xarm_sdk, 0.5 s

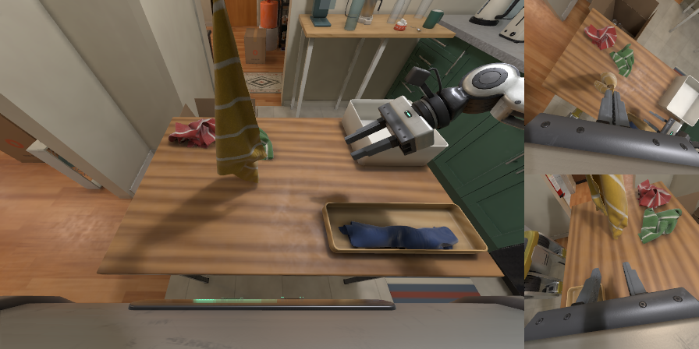R 401 -212 1048, 0 77 -64, 100 0 0, 40. L 411 52 1327, 32 12 -94, 37 -93 0, 2. Base. Head 0 54. Camera 113 0 1338, 58 0 -81, 0 -100 0
right.set_servo_cartesian([400.8, -212.5, 1048.0, -179.8, -50.1, 89.9])
right.set_gripper_position(309)
left.set_servo_cartesian([410.6, 51.7, 1326.7, 179.8, -19.9, 21.6])
left.set_gripper_position(14)
base.move(0.0, 0.0, 0.0)
head.move(0.0, 54.3)

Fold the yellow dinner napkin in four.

right.set_servo_cartesian([400.8, -212.4, 1048.1, -179.8, -50.1, 89.9])
left.set_servo_cartesian([409.7, 47.4, 1326.8, 179.8, -19.9, 37.0])
left.set_gripper_position(23)
